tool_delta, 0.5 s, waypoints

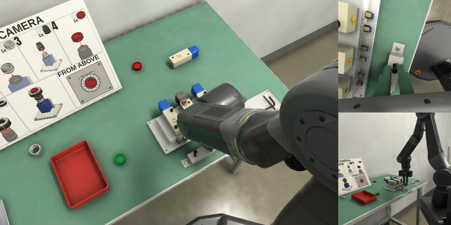R 106 723 286, 0 100 0, 75 0 -66, 12. Base. Camera 1594, -1 88 47, 100 1 0

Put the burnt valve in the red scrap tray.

R501500490500500497506 B500500500
